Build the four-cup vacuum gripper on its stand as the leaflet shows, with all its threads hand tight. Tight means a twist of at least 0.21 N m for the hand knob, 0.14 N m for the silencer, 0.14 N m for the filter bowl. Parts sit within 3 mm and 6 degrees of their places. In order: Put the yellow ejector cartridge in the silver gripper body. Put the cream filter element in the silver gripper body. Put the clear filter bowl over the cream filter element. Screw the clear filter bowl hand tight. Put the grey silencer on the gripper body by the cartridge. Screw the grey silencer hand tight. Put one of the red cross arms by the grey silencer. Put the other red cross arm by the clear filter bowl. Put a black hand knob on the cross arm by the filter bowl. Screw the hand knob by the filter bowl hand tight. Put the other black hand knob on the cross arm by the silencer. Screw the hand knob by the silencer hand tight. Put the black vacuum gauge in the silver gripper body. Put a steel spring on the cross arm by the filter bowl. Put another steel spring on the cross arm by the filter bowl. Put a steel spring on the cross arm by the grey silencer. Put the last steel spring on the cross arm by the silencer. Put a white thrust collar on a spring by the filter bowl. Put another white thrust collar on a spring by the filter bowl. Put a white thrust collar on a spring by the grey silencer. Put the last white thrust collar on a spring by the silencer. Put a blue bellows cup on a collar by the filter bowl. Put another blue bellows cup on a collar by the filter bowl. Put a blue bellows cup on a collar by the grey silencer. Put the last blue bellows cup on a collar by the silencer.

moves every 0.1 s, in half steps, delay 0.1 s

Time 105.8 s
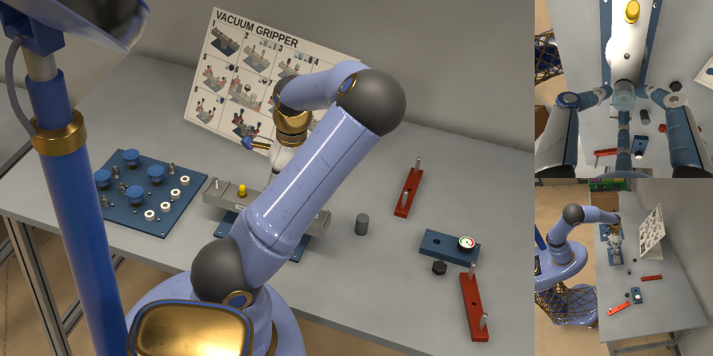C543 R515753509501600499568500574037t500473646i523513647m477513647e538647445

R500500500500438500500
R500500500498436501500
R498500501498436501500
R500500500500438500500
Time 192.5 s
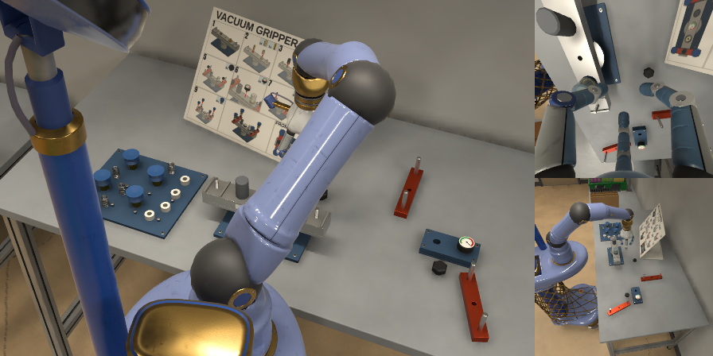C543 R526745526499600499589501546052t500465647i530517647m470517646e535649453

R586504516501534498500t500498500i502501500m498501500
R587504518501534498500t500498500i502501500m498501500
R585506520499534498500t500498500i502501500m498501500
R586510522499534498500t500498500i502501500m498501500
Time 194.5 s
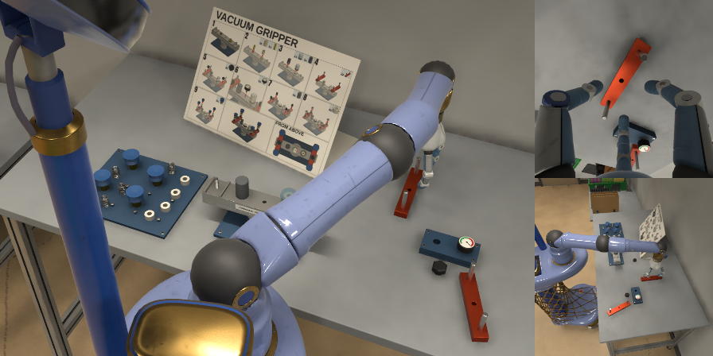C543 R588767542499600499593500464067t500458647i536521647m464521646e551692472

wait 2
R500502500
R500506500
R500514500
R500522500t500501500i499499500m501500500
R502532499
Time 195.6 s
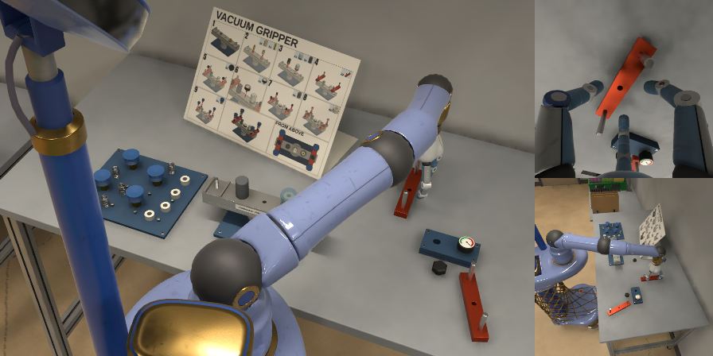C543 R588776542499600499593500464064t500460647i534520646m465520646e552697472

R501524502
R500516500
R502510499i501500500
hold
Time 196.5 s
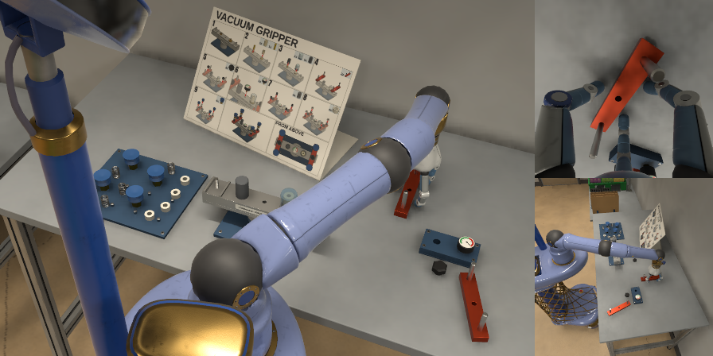C543 R588783542499600499593500464062t500461647i534520647m466519646e552701473

Rt500505500i496498500m504498500
Rt500505500i496497500m504498500
Rt500506500i496497500m504498500
Rt500506500i496498500m504498500
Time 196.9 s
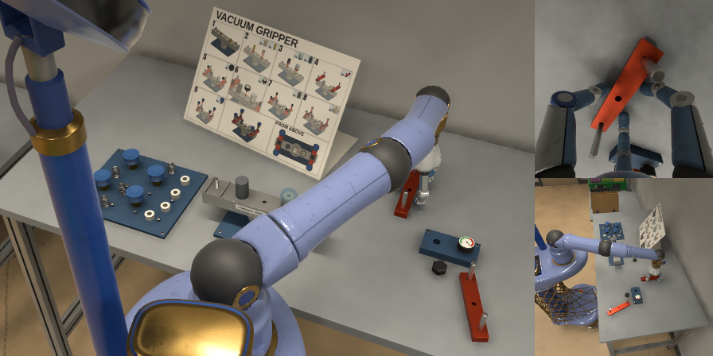C543 R588783542499600499593500464049t500468647i529517647m471517646e552701473

Rt500503500i496498500m504498500
Rt500500499i496498500m504498500
Ri496497500m504497500
Ri501500500m504497500
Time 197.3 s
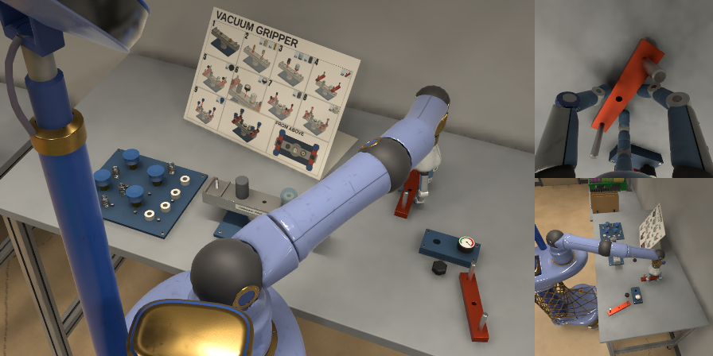C543 R588783542499600499593500464042t500471647i525515647m476515646e552701473

Rm504497500
Rt500499500m504497500
Ri501500500m505496500
Rt500505499i493496498m506496497
Rt500514495i482490492m516490491
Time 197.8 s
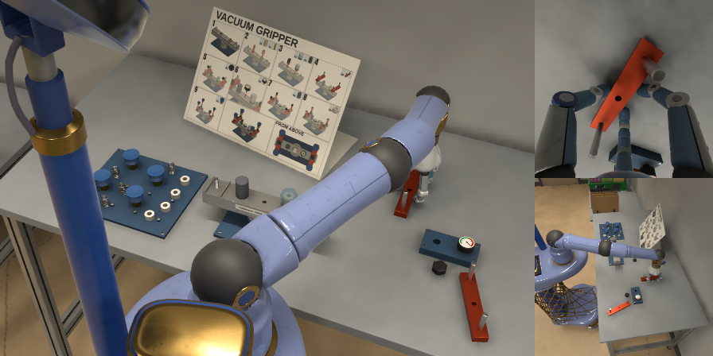C543 R588783542499600499593500464040t500469646i526515647m480513647e552701473

Rt500523491i473484485m524485484
Rt500524489i477485486m522483484
Rt500527488i486486491m515484489
Rt500528487i495486495m506484493
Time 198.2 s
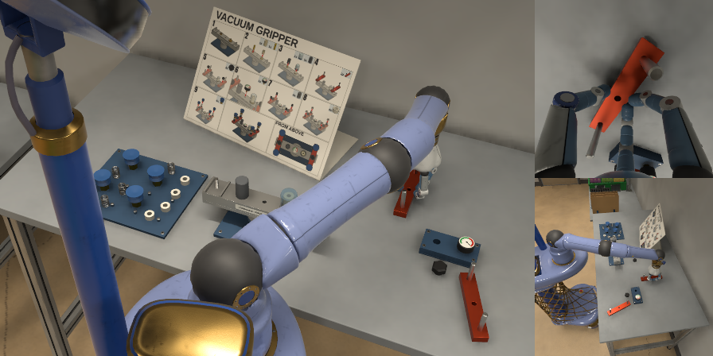C543 R588783542499600499593500464020t500470646i507511640m495510640e552701473

Rt500526489i496485496m506483494
R499498498i496484495m505481493
R499496498
R500494500t500525489i488487490m513485488
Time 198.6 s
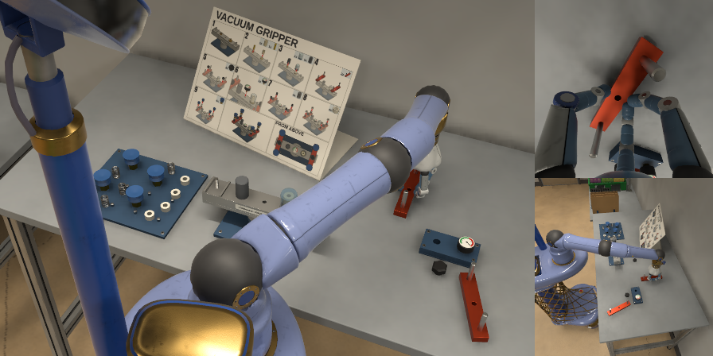C543 R588782542499600499593500464019t500471646i507510641m495510642e552701473

R500488500
R500484500
R500480500
R500480500
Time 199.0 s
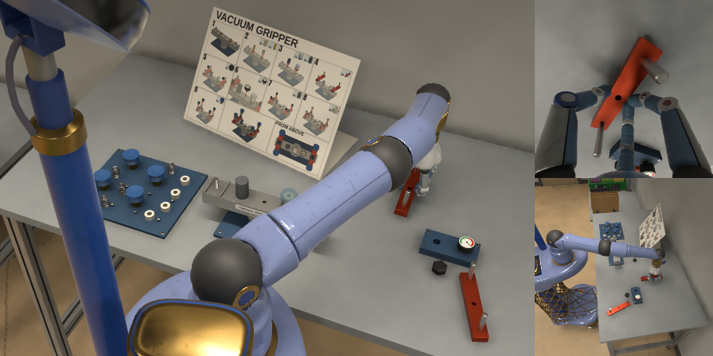C543 R588781542499600499593500464019t500471646i507511642m496511642e552700473

R498482501
R498486501
hold
hold
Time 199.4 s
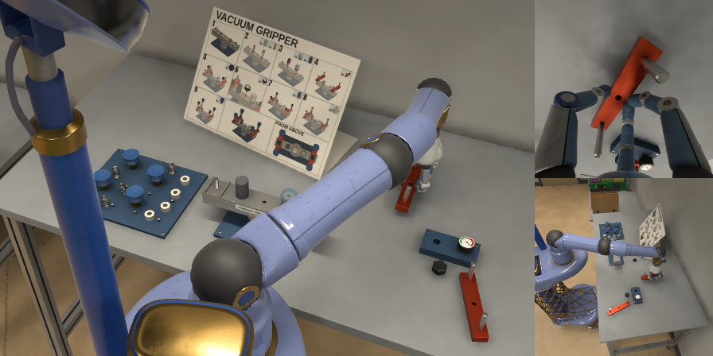C543 R588778542499600499593500464019t500471646i507511642m496511642e552698473

hold
R500500500
R500504500
R500506500
R499508498
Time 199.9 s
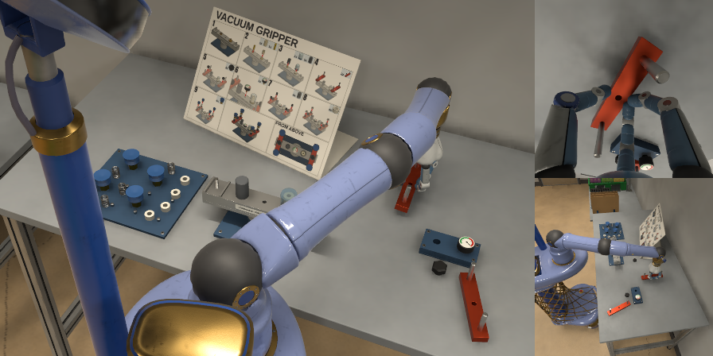C543 R588778542499600499593500464019t500471646i507511642m496511642e552698473

R499508498
R502510499
R500508500
R500506500
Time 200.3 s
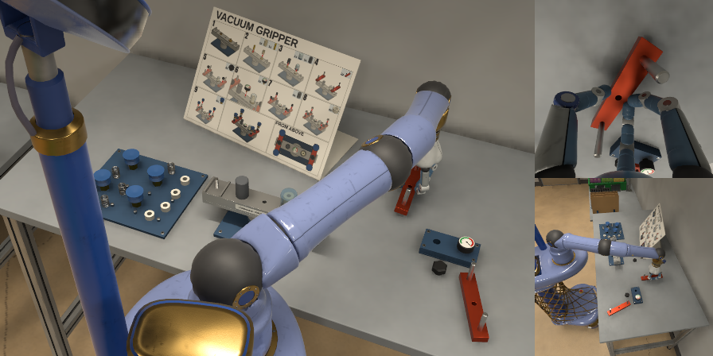C543 R588780542499600499593500464019t500472646i507511642m496511642e552700473

R499504498t500524490i488486489
R499504498
hold
R502500499
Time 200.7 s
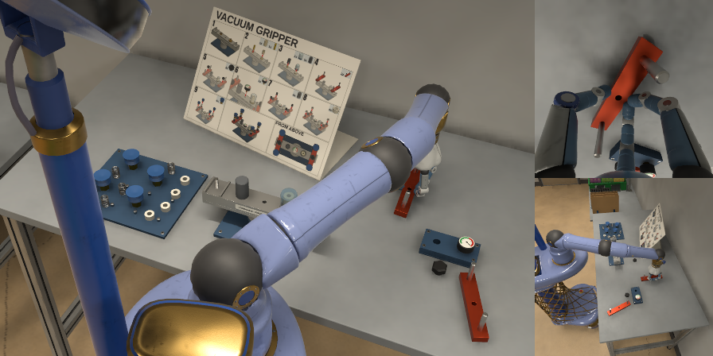C543 R588782542499600499593500464019t500472646i507511642m496511642e552700473

R500502500
hold
R500498500
hold
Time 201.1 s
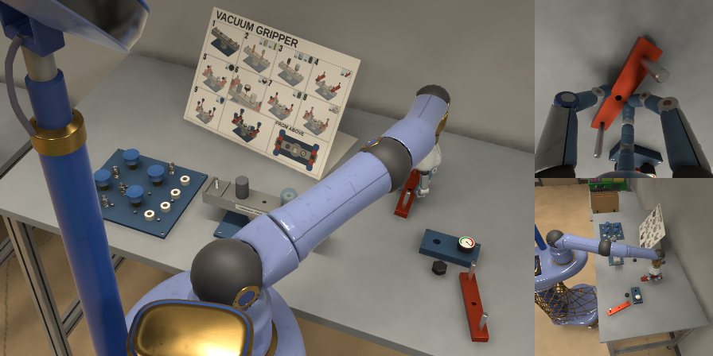C543 R588782542499600499593500464019t500472646i507511642m496511642e552701473

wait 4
R500500500t500520492i488489491m511486490
Rt500509497i495495496m505494496
Rt500499500i501500500m499500500
Rt500499500i501501500m499501500
R500500500t500498500i502501500m498501500
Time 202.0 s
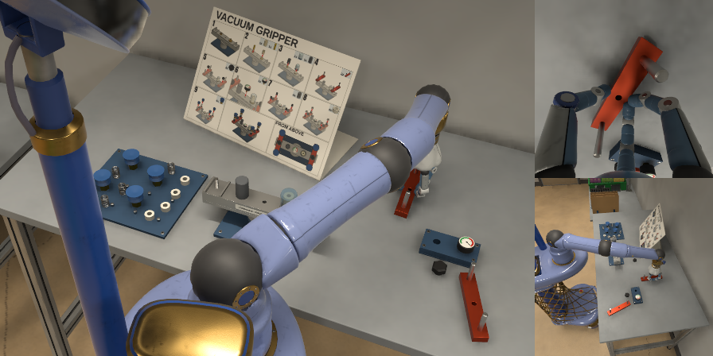C543 R588782542499600499593500464021t500470646i508511642m495511642e552701473

Ri502501500m498501500
Rt500496500i505502501m495502501
Rt500494500i512504503m484505503
Rt500495500i514504504m483504504
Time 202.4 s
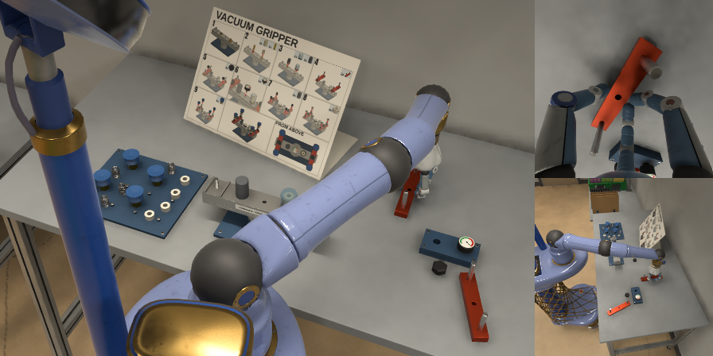C543 R588782542499600499593500464028t500467646i511513642m491513642e552701473

Rt500499500i513503503m485503503
Ri510502502m490502502
Rt500495500i511504501m489504501
Rt500496500
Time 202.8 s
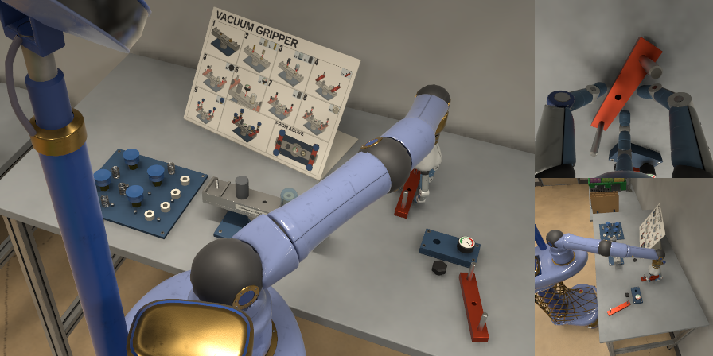C543 R588782542499600499593500464049t500464646i526516646m474517646e552701473

Rt500498500
Rm497501500
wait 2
R498500501
R496502499t500505499i494496499m507496499
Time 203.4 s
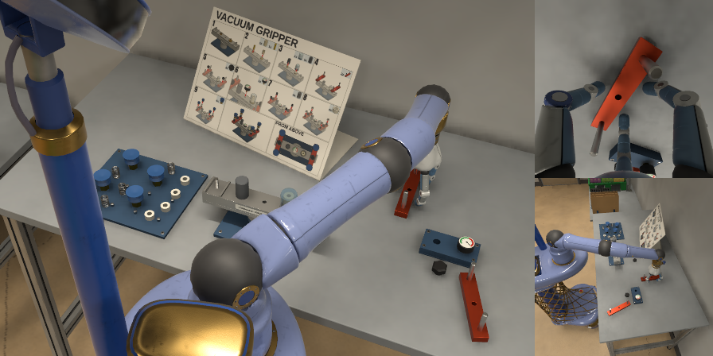C543 R588782542499600499593500464061t500461646i533520646m467520646e552701473

R496504499t500502500i499499500m501499500
Rt500503499i496497499m504497499
R498502501t500512497i486491496m514491496
Rt500501500i499499500m501499500
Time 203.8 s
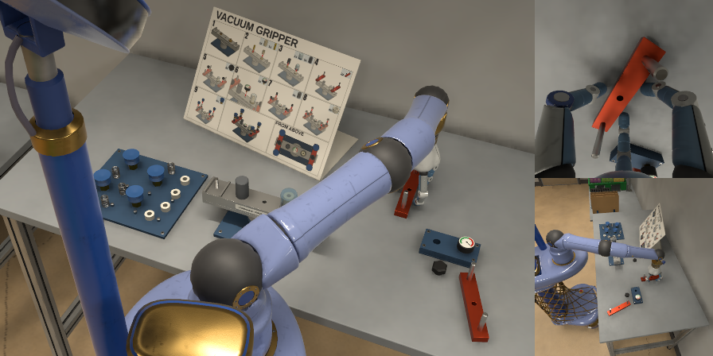C543 R588783542499600499593500464054t500464646i530518646m470518646e552701473

Rt500508498i490494497m510494497
Rt500496502i507504503m493504502
Rt500499501i502501502m498501502
Rt500496501i500499502m496502502
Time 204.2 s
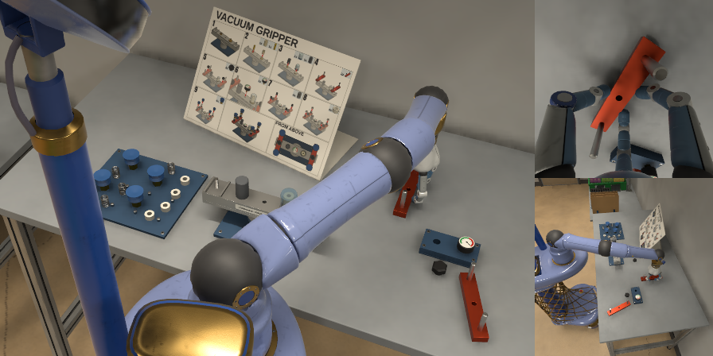C543 R588783542499600499593500464040t500470645i523514644m477514644e552701473

Rt500498501
Ri496498500m499500500
Ri499500500m501499500
Rt500509497i490494496m511493496
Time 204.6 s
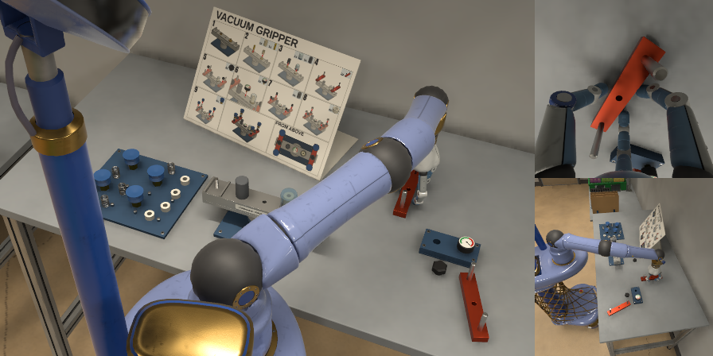C543 R588783542499600499593500464046t500466647i524514647m473516646e552701473

Rt500518494i480488490m521488491
Rt500522491i475484485m526485486
Ri482487489m518488490
Rt500524490i489486493m510488494
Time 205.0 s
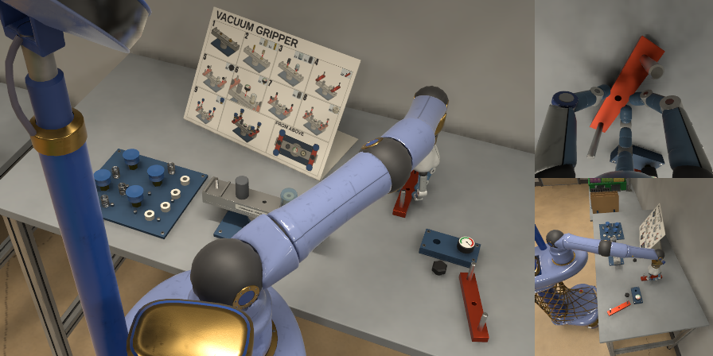C543 R588783542499600499593500464022t500470646i508511641m491511640e552701473

Rt500522491i491488493m508489494
hold
Ri491487492m509488493
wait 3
R500502500
hold
hold
R500500500
R500496500
R500492500
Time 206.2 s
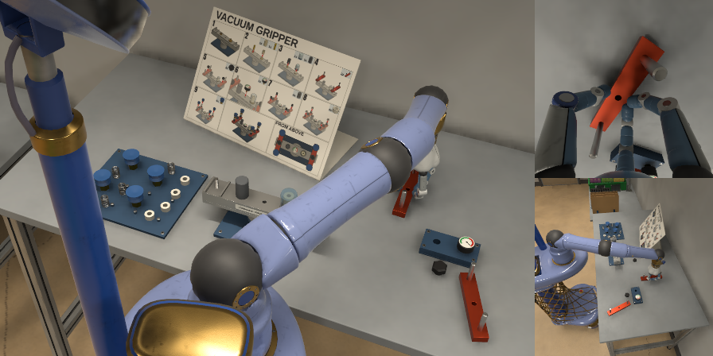C543 R588783542499600499593500464020t500471646i506511640m493511640e552701473

R500486500
R500480500
R500478500t500520492i493486492m507487493
R500482500
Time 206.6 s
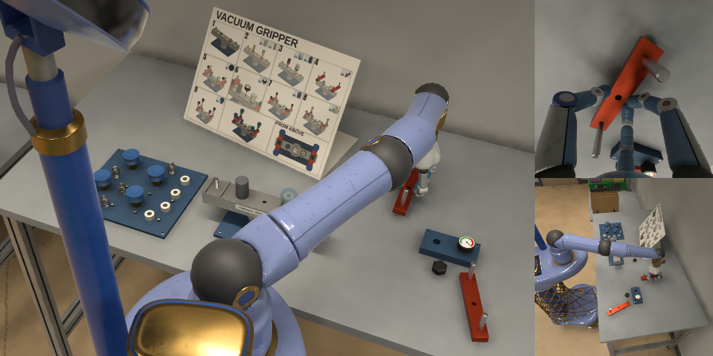C543 R588781542499600499593500464019t500471645i505511641m493511641e552699473

R499484498t500519493i494487494m506488494
hold
hold
Ri495487494m505488494
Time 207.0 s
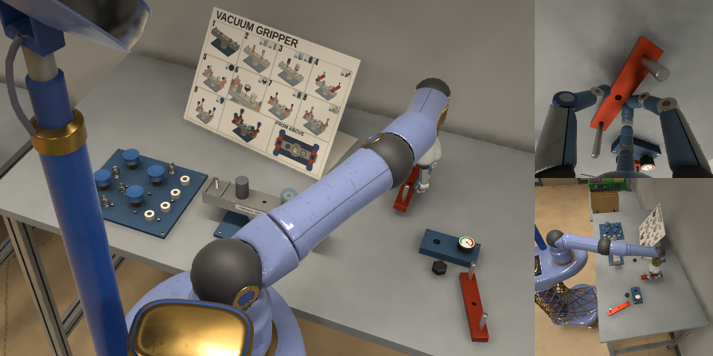C543 R588778542499600499593500464019t500471646i505511641m493511641e552698472

Rt500518493i496487494m504488495
R498496501t500520492i494486493m505488494
R498494501t500521492i493486492m507487493
R500492500m508486492
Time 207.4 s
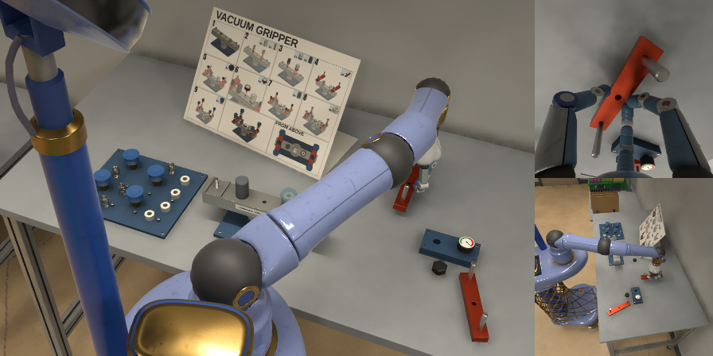C543 R588778542499600499593500464019t500471646i505510641m493511641e552698472

R502486499i492485491
R502480499
R499472498t500522491
R498464499m507486492
